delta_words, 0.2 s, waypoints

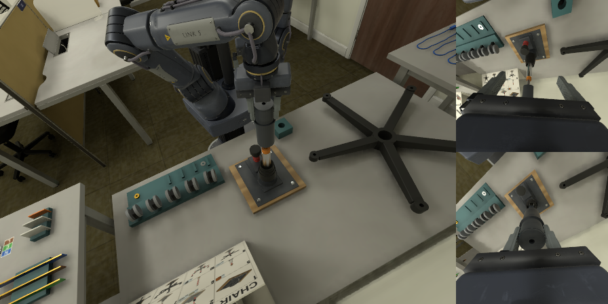R 23 373 373, 0 100 0, 99 0 -11, 45. L 22 412 575, 1 85 -52, 100 0 3, 110. Base. Camera 1426, -15 80 58, 98 18 0

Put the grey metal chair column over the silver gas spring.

R right 1 down 12 tipaway 0 close 6 L right 0 close 1 B500500500
